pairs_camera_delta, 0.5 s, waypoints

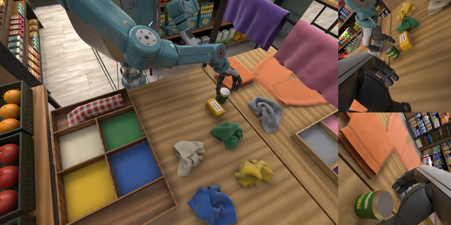R 274 -109 727, 8 77 63, 94 -27 22, 74, tips 15 3 125, 21 91 126, 4 91 125. L 93 -277 778, -4 54 84, -76 -56 32, 49, tips 15 -15 124, 21 -79 125, 4 -79 125. Base. Camera 1379, 4 -53 -85

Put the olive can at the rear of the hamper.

R: position x=+0 y=+14 z=+21 rotation rx=+0.0 ry=+0.1 rz=-0.1 grip=+1 thumb thumb_x=+0 thumb_y=+0 thumb_z=+0 index index_x=+0 index_y=+0 index_z=+0 middle middle_x=+0 middle_y=+0 middle_z=+0 | L: position x=+0 y=+0 z=+0 grip=+1 thumb thumb_x=+0 thumb_y=+1 thumb_z=+0 index index_x=+0 index_y=+0 index_z=+0 middle middle_x=+0 middle_y=+0 middle_z=+0 | base forward=+0 left=+0 turn_left=+0.0
